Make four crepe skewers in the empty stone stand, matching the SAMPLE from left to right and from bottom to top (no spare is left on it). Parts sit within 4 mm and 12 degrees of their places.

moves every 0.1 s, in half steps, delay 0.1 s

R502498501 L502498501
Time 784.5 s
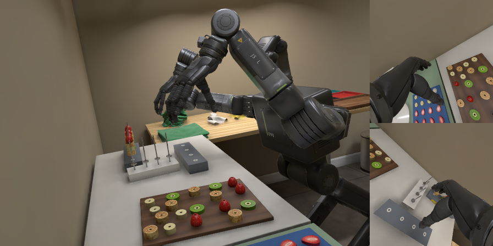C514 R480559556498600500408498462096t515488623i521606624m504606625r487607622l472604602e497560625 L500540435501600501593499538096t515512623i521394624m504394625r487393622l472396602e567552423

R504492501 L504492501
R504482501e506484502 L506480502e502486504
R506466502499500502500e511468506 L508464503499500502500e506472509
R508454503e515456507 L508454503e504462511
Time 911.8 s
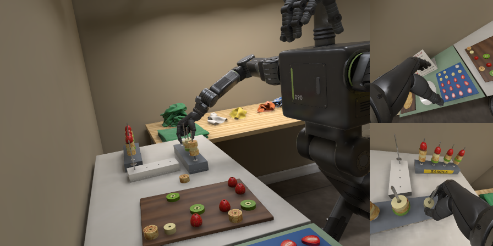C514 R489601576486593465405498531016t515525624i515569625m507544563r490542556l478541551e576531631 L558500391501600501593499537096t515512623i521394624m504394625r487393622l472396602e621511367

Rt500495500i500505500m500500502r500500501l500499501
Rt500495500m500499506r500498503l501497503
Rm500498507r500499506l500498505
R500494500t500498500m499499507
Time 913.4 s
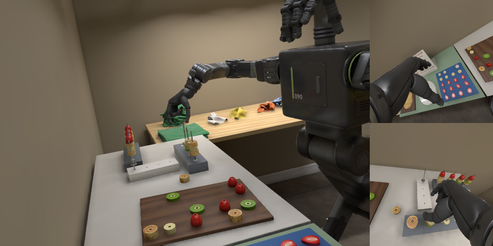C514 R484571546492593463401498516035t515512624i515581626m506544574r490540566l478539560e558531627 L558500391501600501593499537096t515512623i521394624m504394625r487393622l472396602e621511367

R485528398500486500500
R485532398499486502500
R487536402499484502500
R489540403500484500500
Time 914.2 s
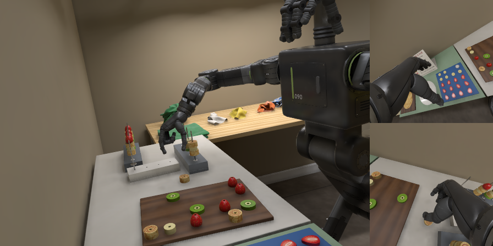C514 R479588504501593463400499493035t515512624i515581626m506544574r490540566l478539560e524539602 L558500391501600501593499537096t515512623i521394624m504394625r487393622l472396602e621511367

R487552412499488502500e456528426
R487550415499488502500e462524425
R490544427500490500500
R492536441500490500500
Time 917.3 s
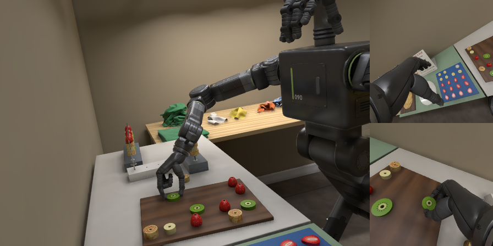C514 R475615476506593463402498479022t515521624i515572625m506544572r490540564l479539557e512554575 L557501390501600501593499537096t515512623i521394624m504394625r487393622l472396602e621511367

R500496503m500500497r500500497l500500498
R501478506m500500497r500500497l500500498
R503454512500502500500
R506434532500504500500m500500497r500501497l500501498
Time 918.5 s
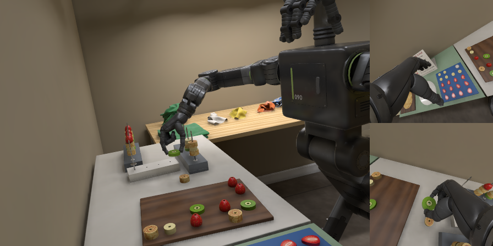C514 R479586508499593463400498496022t515521624i515572626m506545563r490542556l478542551e524539602 L557500391501600501593499537096t515512623i521394624m504394625r487393622l472396602e621511367

R515458599500514500500
R515462599500514500500
R515468599501514498500
R513472601501516498500
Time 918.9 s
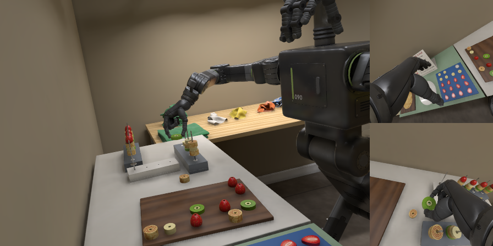C514 R482578529495593463400497507022t515521624i515572626m506545562r490542556l478542551e539535616 L558500391501600501593499537096t515512623i521394624m504394625r487393622l472396602e621511367

R513476601500516500500
R513480601500514500500
R516486598501514498500e587494534
R513492598501516498500e585500527
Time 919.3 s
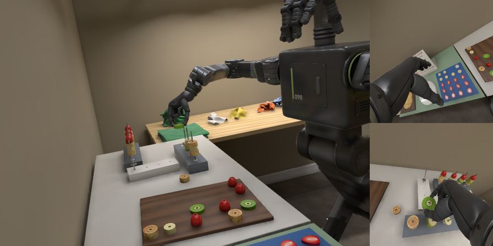C514 R485573548491593463401497516022t515521624i515572626m506545562r490542556l478542551e558531627 L558500391501600501593499537096t515512623i521394624m504394625r487393622l472396602e621511367

R511496594500514500500
R510500586500512500500
R509506570501510498500
R506506548501508498500
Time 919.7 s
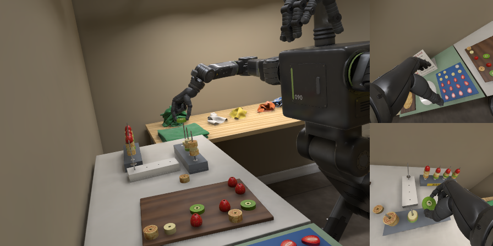C514 R488573570488593465404498528022t515521624i515572626m506545562r490542556l478542551e575530631 L558500391501600501593499537096t515512623i521394624m504394625r487393622l472396602e621511367

R503506530500506500500
R501504516
hold
hold
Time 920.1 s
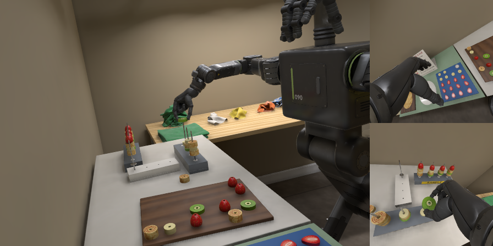C514 R489574577487593465405498531022t515521624i515572626m506545562r490542556l478542551e582530632 L558500391501600501593499537096t515512623i521394624m504394625r487393622l472396602e621511367

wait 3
R496498495
R495498494
hold
hold
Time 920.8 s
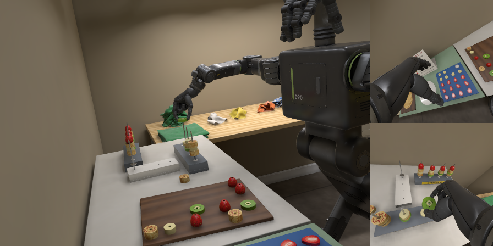C514 R488574576487593465405498531022t515521624i515572626m506545562r490542556l478542551e581530632 L558500391501600501593499537096t515512623i521394624m504394625r487393622l472396602e621511367

hold
R500500497
R500504497
R500508497
R500510497
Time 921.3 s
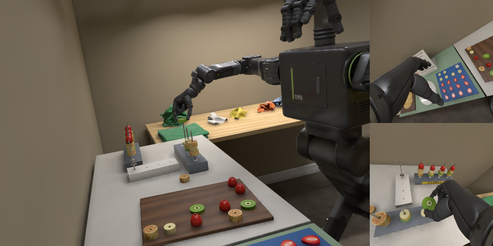C514 R488574576487593465405498531022t515521624i515572626m506545562r490542556l478542551e581530632 L558500391501600501593499537096t515512623i521394624m504394625r487393622l472396602e621511367

R500510497
R498510499
R498508499
hold
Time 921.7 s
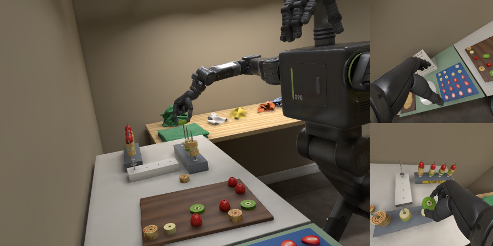C514 R488577575487593465405498531022t515521624i515572626m506545562r490542556l478542551e580529632 L558500391501600501593499537096t515512623i521394624m504394625r487393622l472396602e621511367

hold
hold
R500512500
R500530500
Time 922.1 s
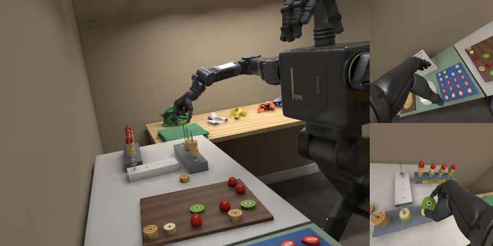C514 R488577575487593465405498531022t515521624i515572626m506545562r490542556l478542551e580529632 L558500391501600501593499537096t515512623i521394624m504394625r487393622l472396602e621511367

R499550502e497506500
R497560500
R498562499
R501558498
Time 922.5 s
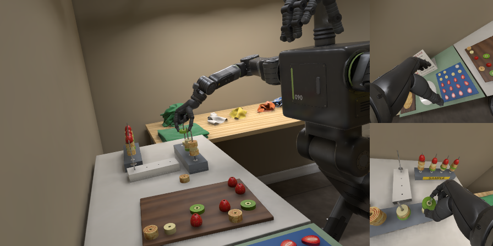C514 R488587576487593465405498531022t515521624i515572626m506545562r490542556l478542551e580530632 L558500391501600501593499537096t515512623i521394624m504394625r487393622l472396602e621511367

R501544498
R500528500t500509498i501491498
R498512499t500503500i500497500
Rt500499500i500501500
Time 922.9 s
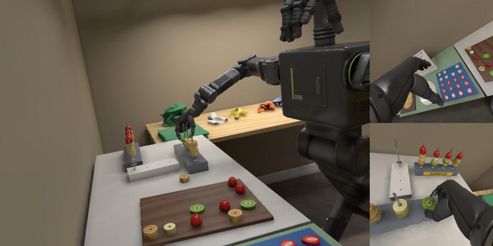C514 R488597576487593465405498531023t514521624i515572625m506545562r490542556l478542551e577530631 L558500391501600501593499537096t515512623i521394624m504394625r487393622l472396602e621511367

R498500499t500499500i500501500
Rt500498500i500502500
Rt500498500i500502500
R500498497t500495500i500506500m500500502r500499501l500499501
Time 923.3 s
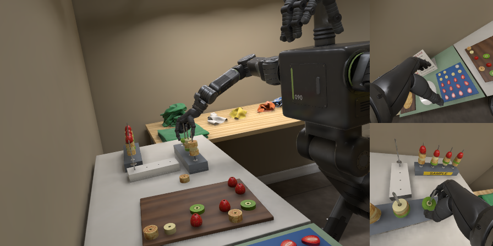C514 R488598576487593465405498531026t514518624i515574626m506545562r490542556l478542551e577530631 L558500391501600501593499537096t515512623i521394624m504394625r487393622l472396602e621511367

Rt500495500i500506500m500499506r500497503l500498504
Rm500498507r500499506l500499503
Rm500499507r500499505l501499505
R498486499t501499500m500500505
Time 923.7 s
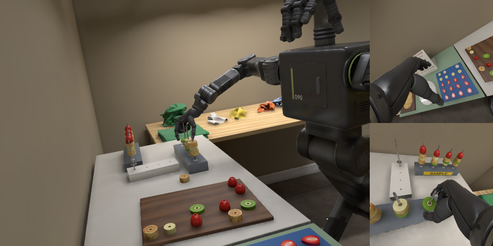C514 R488598576487593465405498531033t514514624i515580626m506543569r490540561l478540555e577530631 L558500391501600501593499537096t515512623i521394624m504394625r487393622l472396602e621511367

R500464500m500501504r500500502l501499504
R501438496r500500502l500500502e514500501
R500414487500498500500r500500502l500500502e516506502
R500408467500492500500t500503500i500497500r500500502l500500501
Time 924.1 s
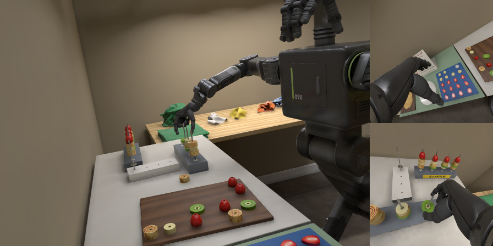C514 R488590576487593465405498531034t515513624i515580626m506544574r490540564l479539559e579530632 L558500391501600501593499537096t515512623i521394624m504394625r487393622l472396602e621511367

R501420440501486498500t500508499i501492499m500500499r500501500l500500499
R499440416500480500500t500502500i500498500m500500501r500500501l501500500
R499464399500476500500t500499500m500500501r500500501
R501484393500474500500i500503500l500500501
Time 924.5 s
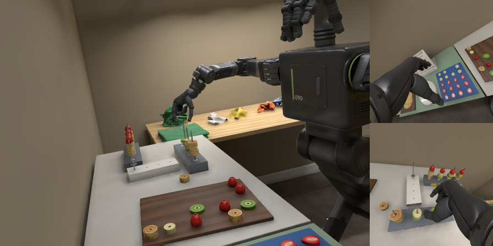C514 R489573562490593464402497520028t515517624i515576625m506544574r490540565l479539559e574531631 L558500391501600501593499537096t515512623i521394624m504394625r487393622l472396602e621511368

R505498391498474499500
R508506390498472499500
R511512393500474500500
R513516394500474500500
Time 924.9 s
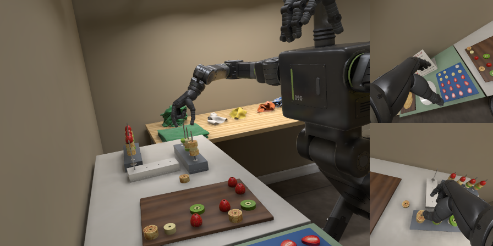C514 R490572541497593463400498502031t515515624i515578625m506544575r490540566l479539560e557532626 L558500391501600501593499537096t515512623i521394624m504394625r487393622l472396602e621511368

R514518393500474500500e416506456
R515520395500476500500
R517522395499474502500
R520528395500474500500
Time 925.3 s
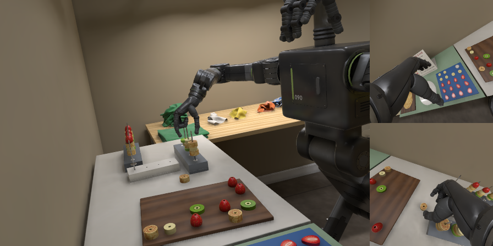C514 R494576519504593463401498483031t515515624i515578625m506544575r490540566l479539560e539534616 L558500391501600501593499537096t515512623i521394624m504394625r487393622l472396602e621511368

R522528396500474500500
R522528399497476500500
R523528401497476500500e443516426
R526530404500476500500
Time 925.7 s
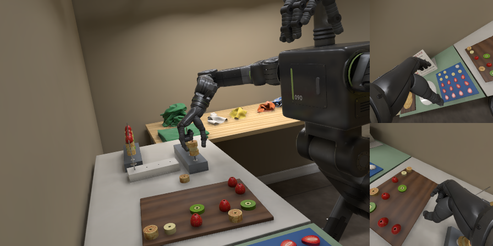C514 R499583494512593465407498462031t515515624i515578625m506544575r490540566l479539560e523538601 L557500391501600501593499537096t515512623i521394624m504394625r487393622l472396602e621511368

R527530402500474500500
R531532400500474500500
R530532402499476502500
R531532403499476502500
